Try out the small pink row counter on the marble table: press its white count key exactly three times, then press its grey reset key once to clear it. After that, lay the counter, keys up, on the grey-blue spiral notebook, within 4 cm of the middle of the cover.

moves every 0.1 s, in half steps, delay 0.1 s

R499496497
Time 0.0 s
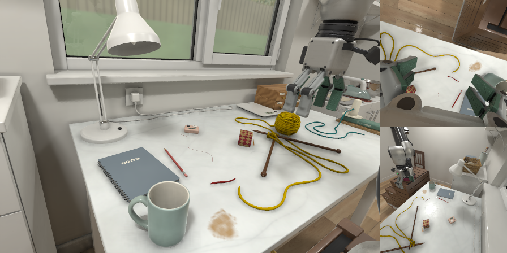C523 R571530359500600500416500446112

R491500511500502500500
R480504533502504501500
R469510556504508500500
R459512571506512501500
R452514583506514501500
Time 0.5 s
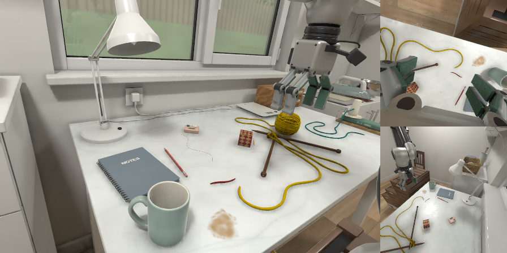C523 R566532368500600501414501449112

R451516589508516502500
R449520593510518503500
R449520593510520503500
R447520594510520503500
R447520594510518503460
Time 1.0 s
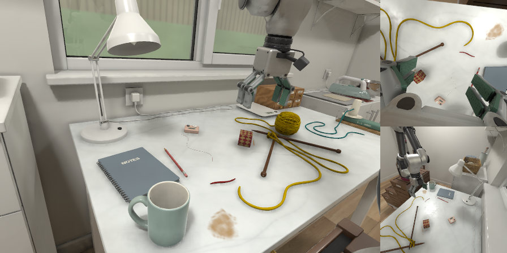C523 R553537392499600507407502464112

R447522594511518502460
R450522594511518502460
R449524593510518503500
R449526593510518503460
R450526591511518502469
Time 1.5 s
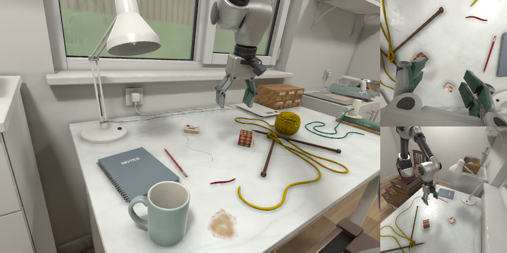C523 R540544417500599514402502480074

R450526591511518502500
R451528592510518503500
R451530592510518503500
R452532590511518502500
R452536588511518502500
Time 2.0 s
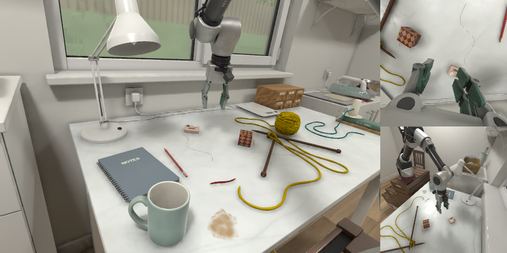C523 R527553441501598520400502496056

R456534581510516503500
R461530568508514502500
R473522549
R481514531504504500500
R492504516
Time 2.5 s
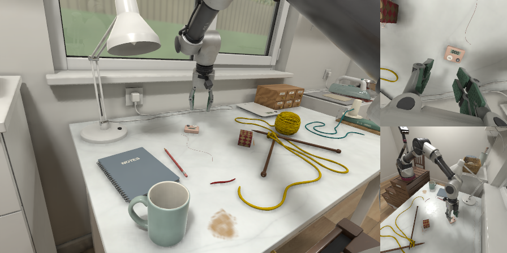C523 R517561459503597525400501508056

R497498505
hold
R499496497
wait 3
R499492497
hold
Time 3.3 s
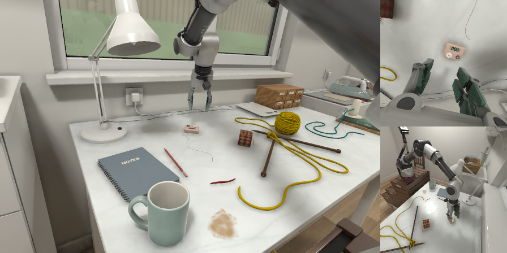C523 R517562461503597526400500508056

hold
hold
R496510500500500500460
R493524503500500500460
R492536505500500500460
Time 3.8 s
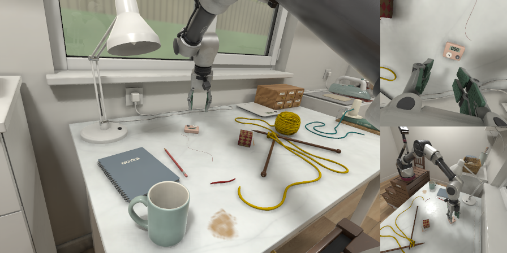C523 R516563461503597526400500508056

R493534503
R495536501500500500460
R497536501500498500463
R498534499
R499530497502500501500
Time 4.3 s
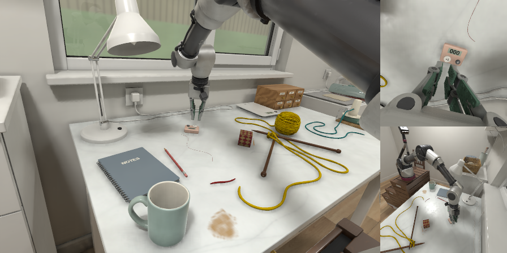C523 R515574462502597525400501508016

R499528497
R499528497
R499520497
R499504497
R499486497
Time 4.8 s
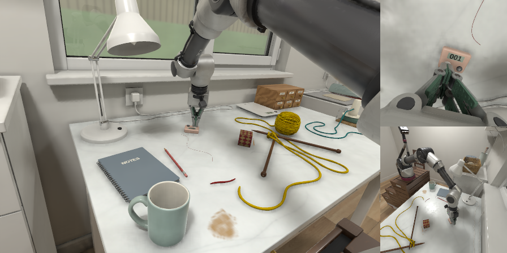C523 R515581462502597526400500508000

R499476497
R499488497
R499510497
R498518499
R500504500
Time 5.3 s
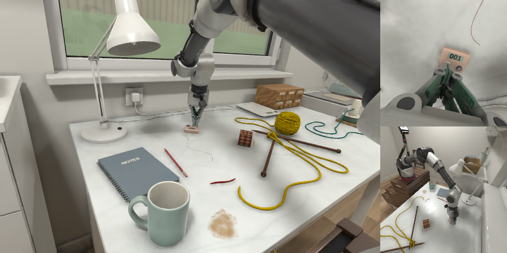C523 R515581462502597526400500508000

R501486498
R499476497
R499488497
R499510497
R499518497
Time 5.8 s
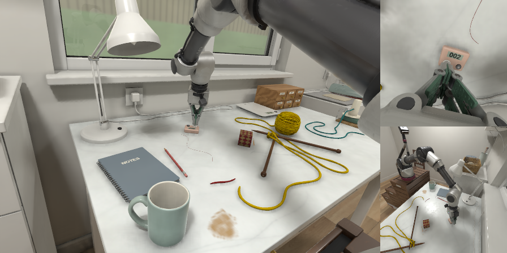C523 R515579462502597526400500508000

R499504497
R499484497
R497468498
R478466501
R460478501
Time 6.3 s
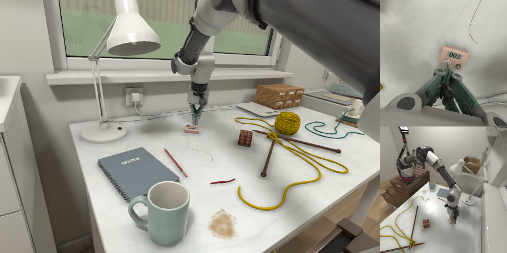C523 R514577462502597526400500508000

R456492499
R468498499
R482500499
hold
hold
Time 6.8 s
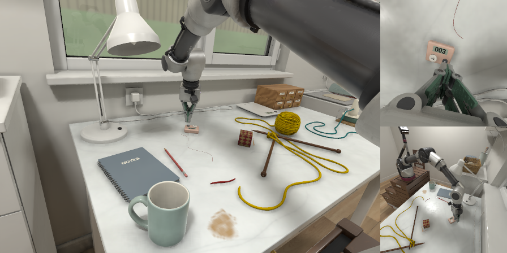C523 R506577463502597526400500508000

R501512498
R500528500
R500526500
hold
R501486498
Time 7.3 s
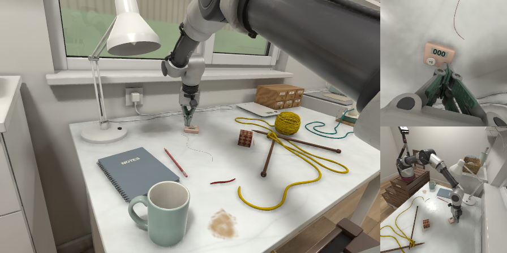C523 R506581463502597526400500508000

R502470497501500498540
R507464488501500498540
R511470481500500500540
R516480474500500500540
R517486473500500500540
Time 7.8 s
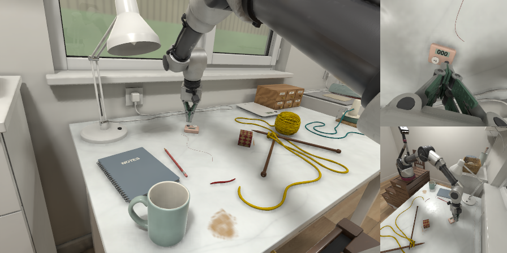C523 R508575461502597526400500508000

R513492475500500500540
R511496481500500500540
R505496489500500500540
R501496494500500500530
hold
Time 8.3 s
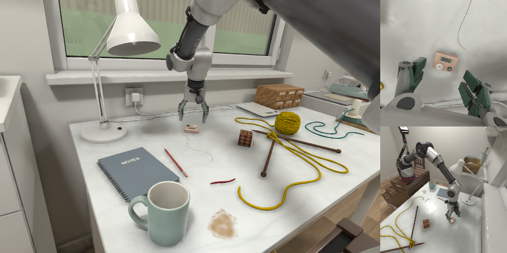C523 R511574456502597526400500508090

hold
R501512498
R502528497
R500538496500502500500
R499532497
R499524497
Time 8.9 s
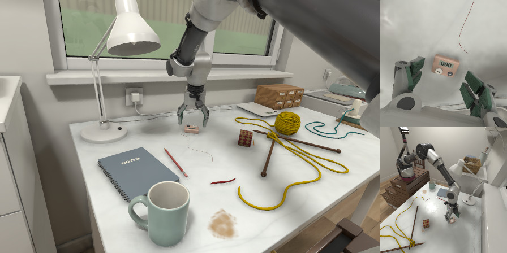C523 R511580456502597526400500508090

R500514496
R499504497
hold
hold
R499496497500500500464
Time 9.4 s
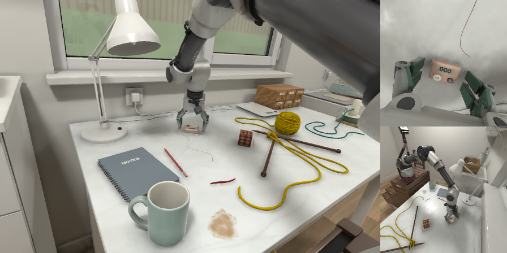C523 R511584456503597526400500509090

hold
hold
hold
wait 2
R499494497
R499484497
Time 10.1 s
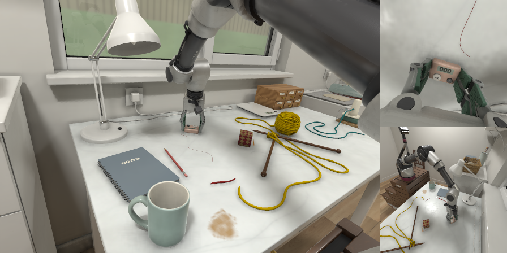C523 R511584456503597526400500509061

R499472497500500500490
R501456498
R501446498
R499452497
R499468497
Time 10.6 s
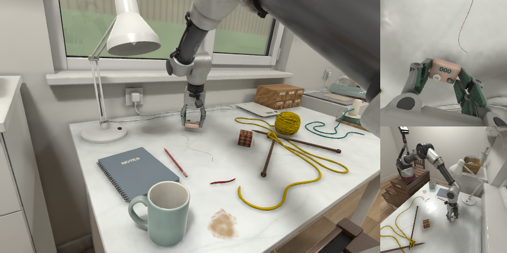C523 R511577456502597526400500509061

R499484497
hold
hold
hold
R512494477
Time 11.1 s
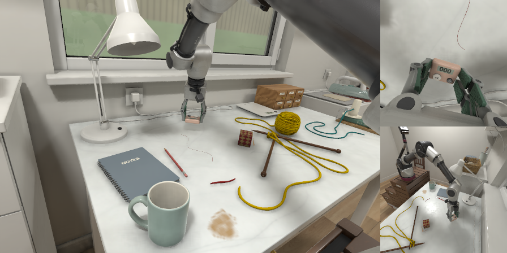C523 R511573456503597526400500509061

R522492452
R529488429
R528488412
R523488400
R516490393
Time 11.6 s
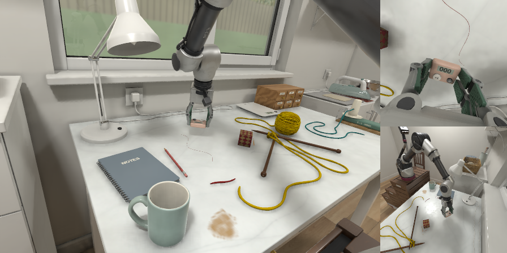C523 R517572440502596526400500508061

R505492391
R496492390
R482494391
R471498394
R459502398
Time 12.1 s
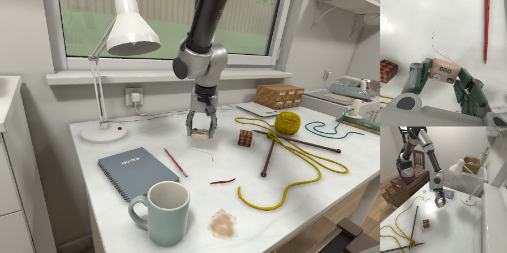C523 R516570412503596526400501509061

R450502404
R439504412
R429508417
R419510425
R414510434
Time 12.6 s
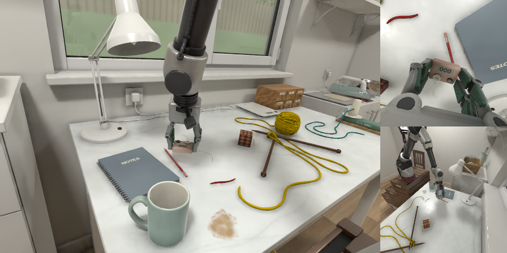C523 R500572390503597526400501509061

R409510445
R408510456
R415508470
R428506480
R449504488
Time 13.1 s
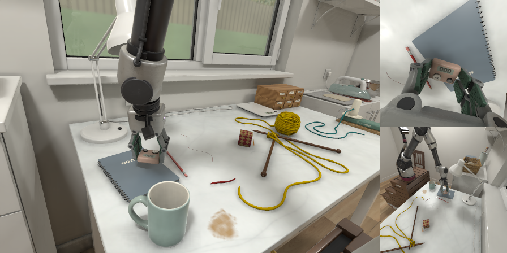C523 R478575378503597526400501509061

R466502494
R486500496
R497498498
hold
hold
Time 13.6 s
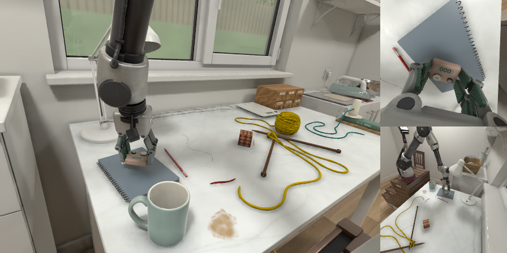C523 R472576377503597526400500509061

hold
R501496498
R501502498
R501514498
R501522498
R501520498
R501514498
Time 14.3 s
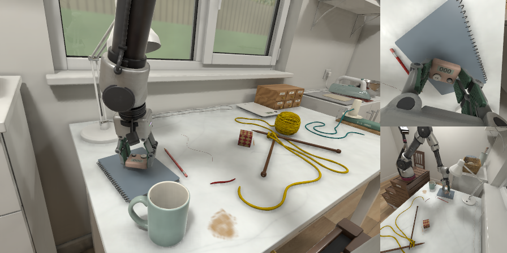C523 R472579377503597526400501509061

R501510498
R500504500
hold
hold
R500500500500500500533
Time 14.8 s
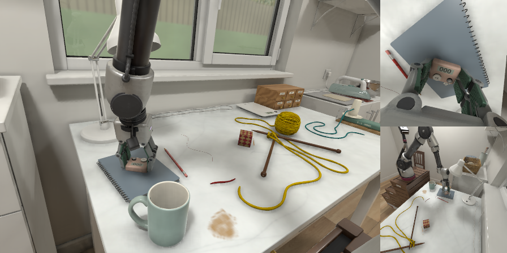C523 R472581377503597526400501509061

hold
hold
hold
hold
hold
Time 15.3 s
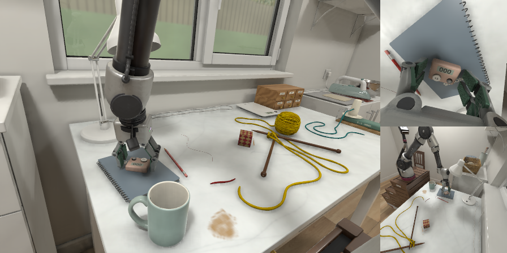C523 R472581377503597526400501509091

hold
hold
R500488496
R501472494
R500454484
R497442466
